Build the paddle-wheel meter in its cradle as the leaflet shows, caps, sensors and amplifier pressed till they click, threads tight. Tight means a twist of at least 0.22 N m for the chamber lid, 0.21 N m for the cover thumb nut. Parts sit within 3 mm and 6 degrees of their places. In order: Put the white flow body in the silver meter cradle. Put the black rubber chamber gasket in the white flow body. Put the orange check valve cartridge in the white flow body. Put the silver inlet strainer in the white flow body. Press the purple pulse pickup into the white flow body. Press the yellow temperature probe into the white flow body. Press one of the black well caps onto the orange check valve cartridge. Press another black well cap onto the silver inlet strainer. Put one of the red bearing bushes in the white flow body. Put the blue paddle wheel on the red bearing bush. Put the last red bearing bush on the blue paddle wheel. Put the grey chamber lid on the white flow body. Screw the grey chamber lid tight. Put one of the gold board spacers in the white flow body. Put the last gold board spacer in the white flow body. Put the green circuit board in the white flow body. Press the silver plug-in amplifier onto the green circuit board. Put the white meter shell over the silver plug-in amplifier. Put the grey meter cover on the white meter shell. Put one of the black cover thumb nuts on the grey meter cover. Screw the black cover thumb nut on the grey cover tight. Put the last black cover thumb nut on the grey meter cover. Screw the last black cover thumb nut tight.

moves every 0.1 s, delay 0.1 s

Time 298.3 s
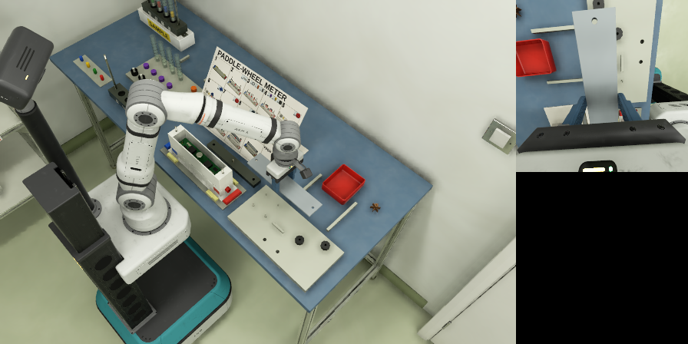C556 R518803448500600500428500430057e434711446

R445493519
R446494523
R447495526
R448496529
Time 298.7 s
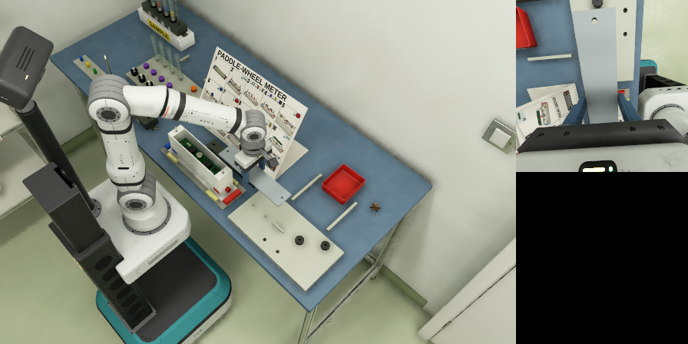C556 R495800456500600500428500430057e412707446

R450496532
R451497534
R452498535
R452500536
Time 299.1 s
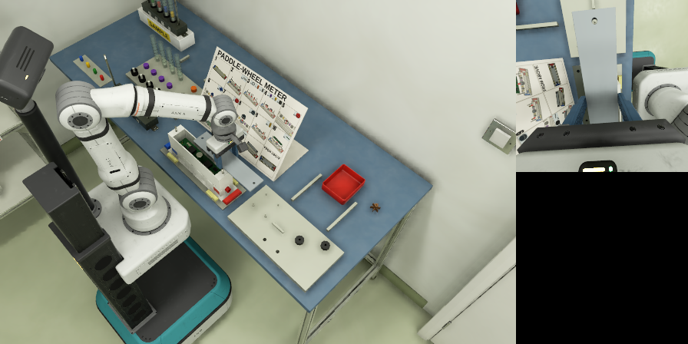C556 R474800469500600500428500430057e394708441

R454502536501501500500
R458506534
R464509530
R476510521
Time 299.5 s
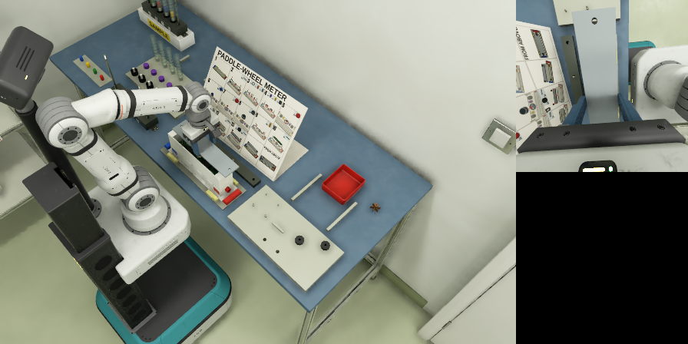C556 R456802482501600500428500431057e386710431

R488510512
R496508506
R499505503
hold
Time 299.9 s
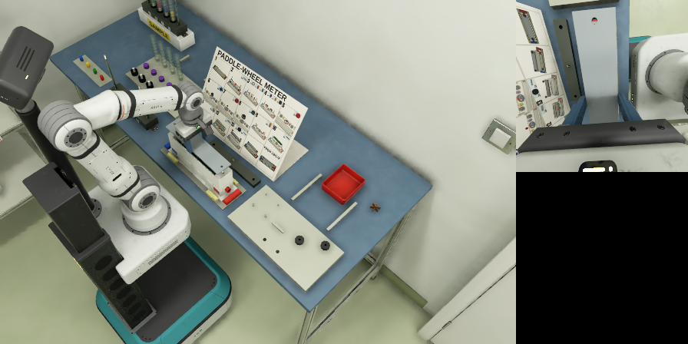C556 R451806486500600500428500431057e388710428

hold
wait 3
R500501500
R500503500
R500505500
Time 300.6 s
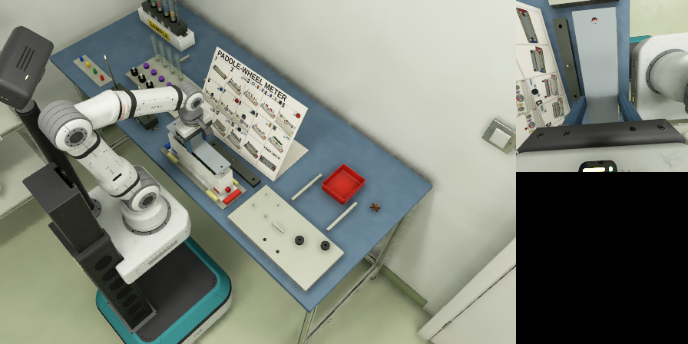C556 R451806486500600500428500431057e389710428

R501505501
R501506501500499500500
R500506500
R500506500
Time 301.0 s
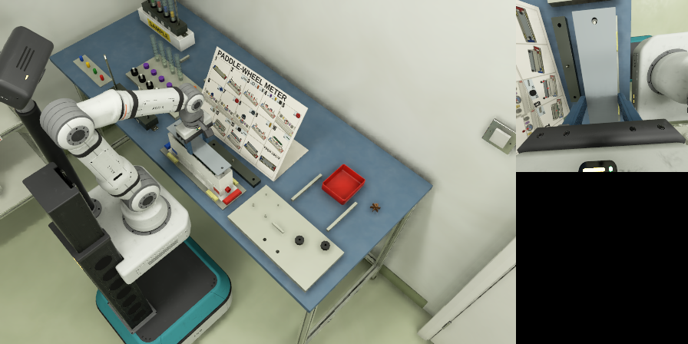C556 R451808486500600500428500431057e390710429

R500505500
R500505500
R500505500
R500506500
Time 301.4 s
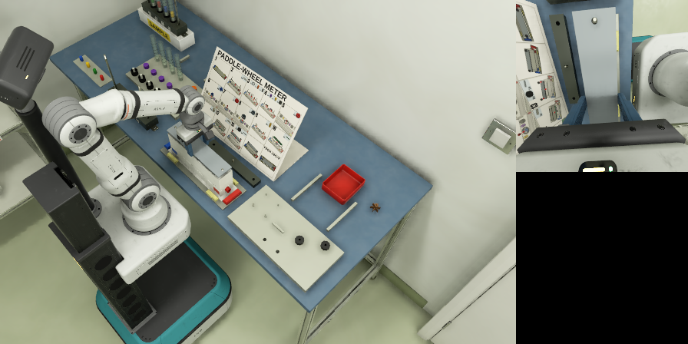C556 R451811486500600500428500430057e391709430

R500506500
R500505500
R500505500
hold
